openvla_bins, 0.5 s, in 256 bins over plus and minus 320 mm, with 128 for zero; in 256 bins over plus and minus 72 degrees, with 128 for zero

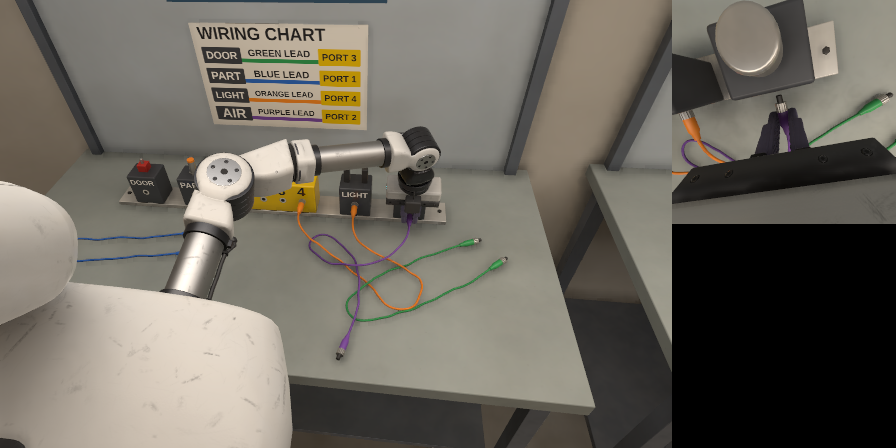R 168 -16 1020, 6 56 83, 99 7 -11, 13. Base. Camera 762, -3 -72 -70

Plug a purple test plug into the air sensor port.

129 125 131 128 128 128 0 128 128 128
